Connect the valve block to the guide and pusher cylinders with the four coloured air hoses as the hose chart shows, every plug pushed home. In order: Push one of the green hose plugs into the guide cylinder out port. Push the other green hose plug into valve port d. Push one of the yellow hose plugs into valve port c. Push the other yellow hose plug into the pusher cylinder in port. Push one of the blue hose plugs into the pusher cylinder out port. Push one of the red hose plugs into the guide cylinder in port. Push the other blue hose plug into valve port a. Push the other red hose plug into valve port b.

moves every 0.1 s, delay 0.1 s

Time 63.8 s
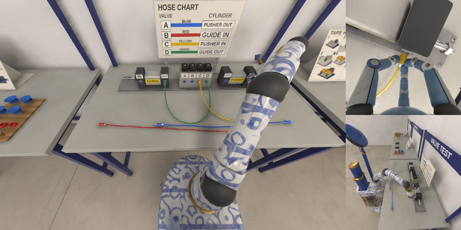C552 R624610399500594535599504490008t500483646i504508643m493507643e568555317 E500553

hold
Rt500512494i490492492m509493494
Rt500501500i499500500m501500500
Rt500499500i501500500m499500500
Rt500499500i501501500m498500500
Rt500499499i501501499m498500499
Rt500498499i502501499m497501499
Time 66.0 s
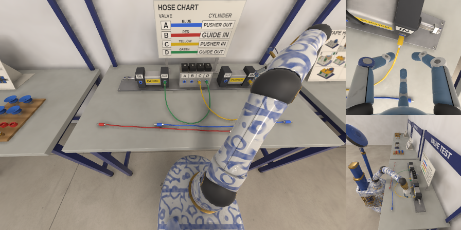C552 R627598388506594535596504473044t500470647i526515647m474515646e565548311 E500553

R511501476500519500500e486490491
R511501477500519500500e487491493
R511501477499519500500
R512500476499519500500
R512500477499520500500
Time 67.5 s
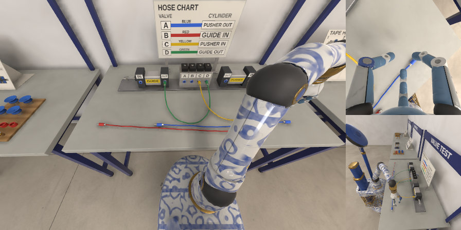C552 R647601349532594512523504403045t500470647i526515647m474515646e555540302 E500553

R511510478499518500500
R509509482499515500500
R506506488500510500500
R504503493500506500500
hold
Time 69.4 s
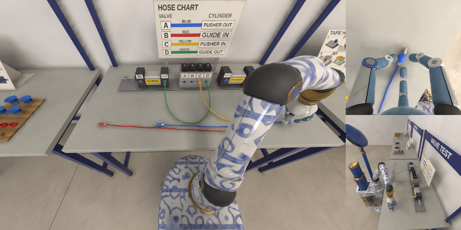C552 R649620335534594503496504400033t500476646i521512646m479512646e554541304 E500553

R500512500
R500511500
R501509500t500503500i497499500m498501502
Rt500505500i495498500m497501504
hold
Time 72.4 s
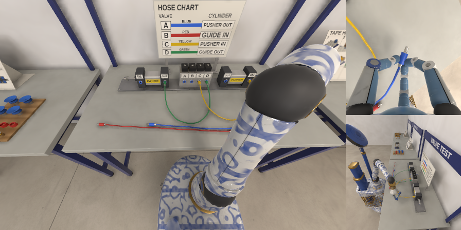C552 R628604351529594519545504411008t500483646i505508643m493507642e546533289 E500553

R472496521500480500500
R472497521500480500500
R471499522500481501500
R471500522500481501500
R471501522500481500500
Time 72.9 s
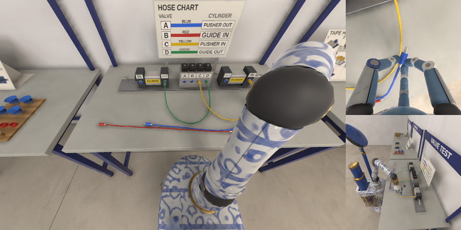C552 R613603363520594527574503433008t500483646i505508643m493507642e545533286 E500553

R471501522500481500500t500521489i484486487m515488489
R471502522500481500500t500523487i482485484m517487486
R471502522500480500500t500518491i487488490m511490492
R471501522500480501500
R472501521500481501500
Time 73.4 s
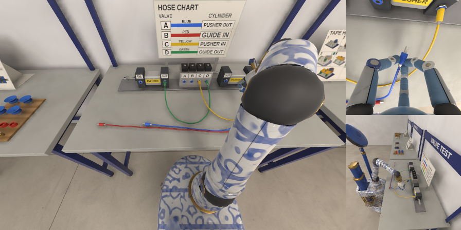C552 R598603374511594531592502460008t500483646i505508643m493507642e544533288 E500553

R475503522501483500500t500517492i489489491m510491493
R479505522501485500500
R487509523500488501500
R494513523500491501500m511491492
R499513521501493500500
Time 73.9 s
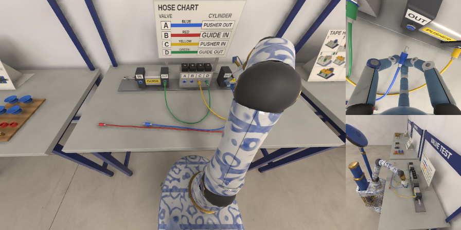C552 R587608387501594533599503488009t500483646i505508643m493507643e544536298 E500553

R500510516501495500500t500519490i486487489m513489490
R500506508t500518491i488488490m512490492
R500502503t500517491i489489491m511491492
hold
hold
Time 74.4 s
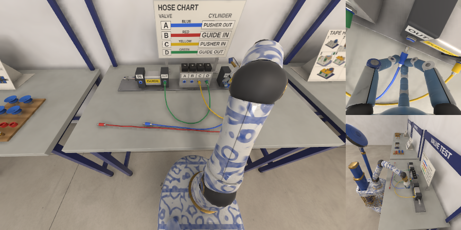C552 R587611392500594534600503492009t500483646i505508643m493507643e544539302 E500553

hold
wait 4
R499499504
R498498508499501500500
R498499509499502500500
R500499507
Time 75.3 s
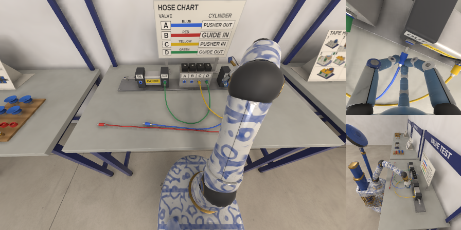C552 R587610394500594533600503491009t500483646i505508643m493507643e544540304 E500553

R500500505
R500500505
R500500505
R500499504
R500500504t500519490i487487489m514489490
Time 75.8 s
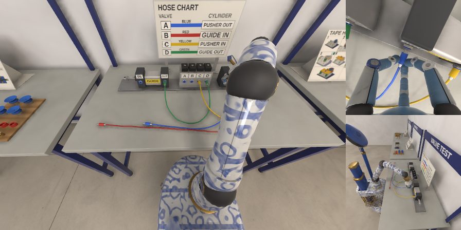C552 R587610396500595533599503490009t500483646i505508643m492507643e545541307 E500553

R500500503t500521488i484486486m516488487
Rt500523487i482484485m519486485
hold
hold
R500500504501500500500
R500501505
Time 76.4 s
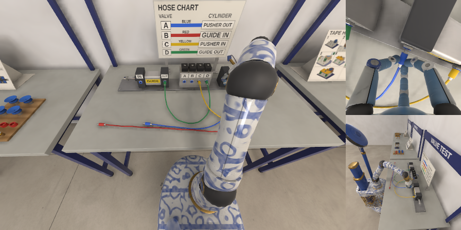C552 R587610397500594533600503491008t500483646i504508643m492507643e545541307 E500553

R500501507501501500500
R500500508
R500500510
R500500511
R500500512
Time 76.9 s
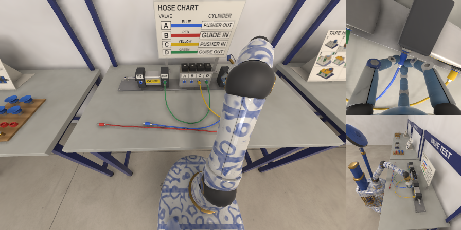C552 R587610400500594533599503490008t500483646i503508643m492507643e545542309 E500553

R500501510i483484484m519487486
R500500510
hold
hold
R500501508
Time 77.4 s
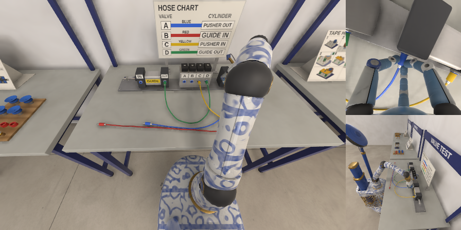C552 R587610400500595532599503490009t500483646i502508643m490507643e545543311 E500553

R500501505
R500501501
R500501498
R500501496
R500501496
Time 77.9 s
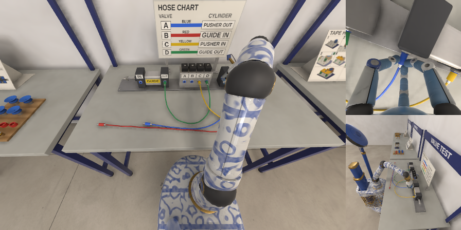C552 R587610399500594534599503490008t500483646i503508643m492507643e545542308 E500553

R500500497500500500500t500521489i484486486m515488489
Rt500523487i482484483m517487487
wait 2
Rt500512494i490491492m509493494
Rt500500501i499500500m501500500
Rt500499500i501500500m499500500
Rt500499500i501501500m498501500
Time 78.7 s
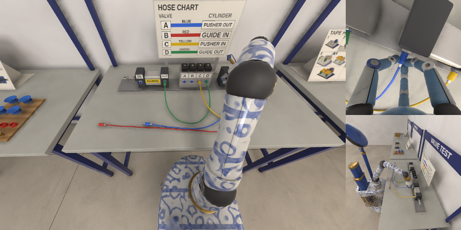C552 R587610398500594534599503490011t500481647i505509644m492508643e545541307 E500553

Rt500499499i501501499m498501500
Rt500498499i501501499m497501500
Rt500498499i502501499m497501500
hold
Ri505502501m498500501
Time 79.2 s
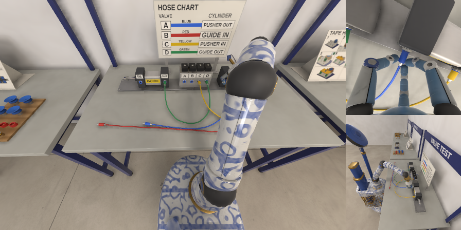C552 R587610398500594534599503490017t500479646i507510643m488509643e545541307 E500553

Ri508501502m496501502
Rt500500501i509501503m495501503
hold
Ri505500502m497501502
Rm498500501
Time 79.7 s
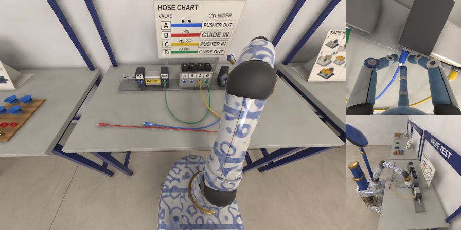C552 R587610398500594534599503490025t500479647i516511646m484510646e545541307 E500553

hold
R500495498t500497500i503501500m497501500
R500486494m497502500
R497476489500499500500t500495500i504502500m495503500
R491469485500497500500t500493500i506504500m493504500
R478473482500494500500
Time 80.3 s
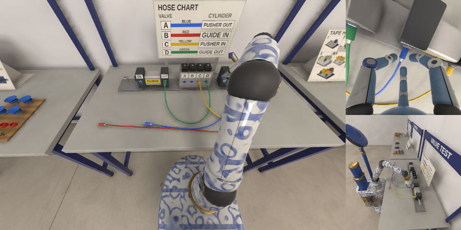C552 R586603395500594534600503491034t500475647i521512646m479512647e544538302 E500553

R462486480500490500500i504502500
R451497480499488500500
R448501480499487500500
R447502481499486500500
R448501481499486501500
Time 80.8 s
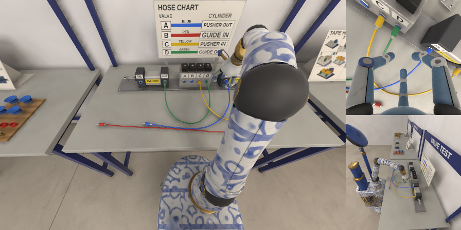C552 R563598385494594534599502511044t500470647i526515646m474515647e540532285 E500553

R448501481499487501500
R448501481500487501500
R448501481500486500500
R448500481499486500500
R448500481499487501500
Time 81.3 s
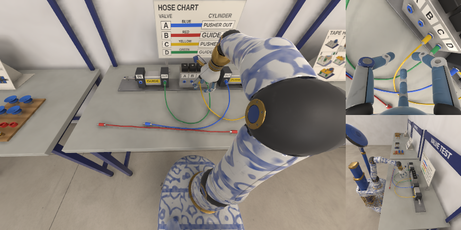C552 R535599375486594531594502535044t500470647i526515646m474515647e540530273 E500553

R448500481499487501500
R448500481499486501500
R448500482500486501500
R449499482500486501500
R448499481499486501500
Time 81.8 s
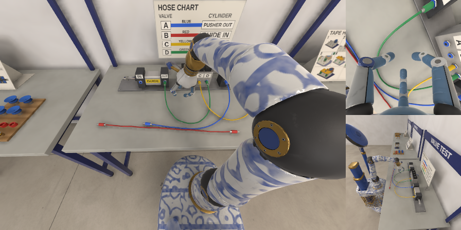C552 R506599365478594526582503557044t500470647i526515646m474515647e539530269 E500553

R448500481499487501500
R448500481500487501500
R448500482500486501500
R448500482500486500500
R448501482500487500500
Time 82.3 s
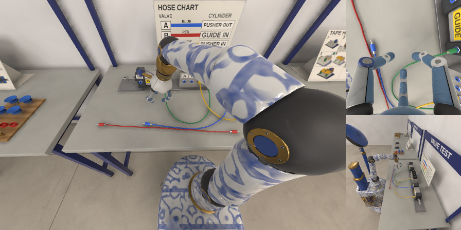C552 R478599355472594519565503576044t500470647i526515646m474515647e534530272 E500553

R448501481500487501500
R448502481500486502500
R448503481500486501500
R448504482500487501500
R448505482499487501500
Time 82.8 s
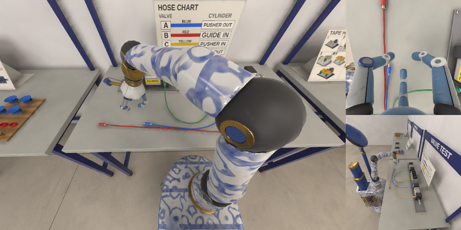C552 R452600346469594513546503588044t500470647i526515646m474515647e527532278 E500553

R449506482499487501500e472510514
R449507482500487501500
R449507482500487501500
R453507484500487501500
R461506487500490501500
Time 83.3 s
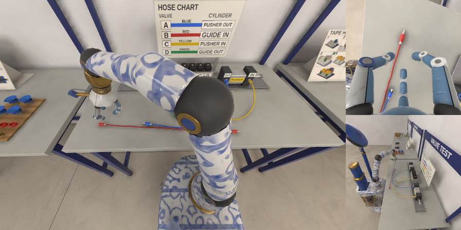C552 R424603336467594504524504597044t500470647i526515646m474515647e512537287 E500553

R472504491500493502500
R484502494500496502500
R494500498500498501500
hold
hold
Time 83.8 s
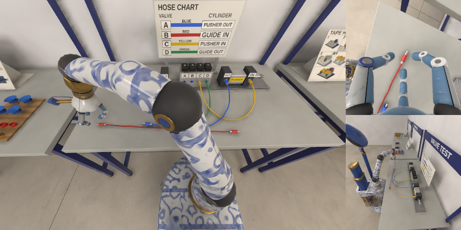C552 R411605331466594500512504599044t500470647i526515646m474515647e503542291 E500553

hold
hold
R502507503t500505500i496498500m504497500
R503515505t500507498i493496498m508496498
R505524508t500503500i499499500m502499500
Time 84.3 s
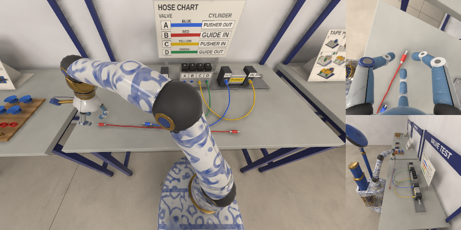C552 R411607332466594500512505599041t500472647i524514646m475514647e504542291 E500553

R506528509t500504499i496498499m504498499
R506526509t500511496i488493495m512493495
R504521506t500502499i498499499m502498499
R502516503t500497501i502501501m497501501
R501514501i507504503m493504503
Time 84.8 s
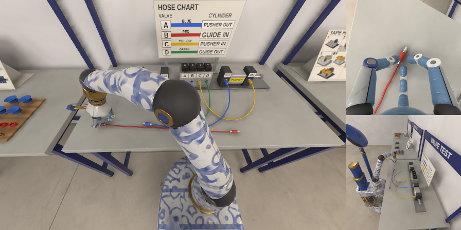C552 R414621336466594500512505599025t500479645i517510644m483510644e503543294 E500553

R500512500
R500510500i502501501
R499509500m496502503
Rt500504501i497498501m498501504
Rt500504500
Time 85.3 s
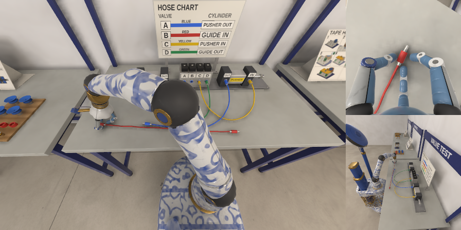C552 R414624336466594500512504599028t500476647i521512646m486509642e502544294 E500553

R498505499t500505500i496498500m496501504
Rt500506500i495497500m497500504
Ri495497500m497500504
Rt500505500i495497500m497500504
Rt500501499i495497499m496501503
